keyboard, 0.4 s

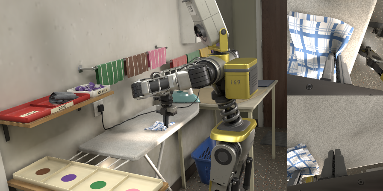R 72 572 1944, 16 98 -11, 54 1 84, 2. L 69 618 1769, -8 99 6, 84 10 -54, 7. Base. Camera 1513, -2 24 97, 99 10 0

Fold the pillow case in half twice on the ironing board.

R> z4 L> a2 r11
